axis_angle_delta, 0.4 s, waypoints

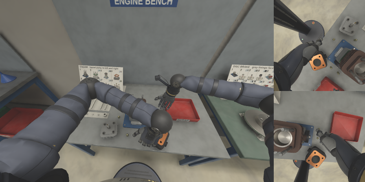R 463 -104 206, -55 40 -73, 69 -28 -67, 0, tips 64 95 80, 23 81 105, 5 84 111, -14 79 105, -32 68 91. L 333 -32 218, 67 -10 -74, 68 -30 66, 0, tips 64 -95 80, 23 -81 105, 4 -84 111, -13 -78 106, -32 -69 91. Base. Head 5 46. Camera 131 6 704, 70 6 -72, 8 -100 0

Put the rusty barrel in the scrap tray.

right position: 7.6 11.0 5.6; rotation: 0.31 -0.18 0.93 21.2; index: 0.1 0.1 0.0; middle: 0.0 0.1 0.1; ring: 0.0 0.0 0.0; little: 0.0 0.1 0.1
left position: 9.8 7.8 5.0; rotation: 0.49 -0.02 0.87 18.6; thumb: -0.1 0.0 0.0; index: 0.0 -0.1 0.0; middle: 0.0 0.0 0.0; ring: 0.0 0.0 0.0; little: 0.0 0.0 0.0
base: 0.0 0.0 0.0
